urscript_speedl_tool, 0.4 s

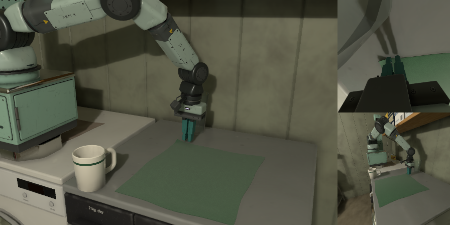R 65 414 998, -5 100 3, 90 6 -43, 9. Camera 440, 0 31 95, 100 0 0

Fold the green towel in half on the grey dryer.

speedl(in_tool([-0.006, -0.048, -0.005, -0.22, 0.00, 0.00]), a=5)
rq_move(116)
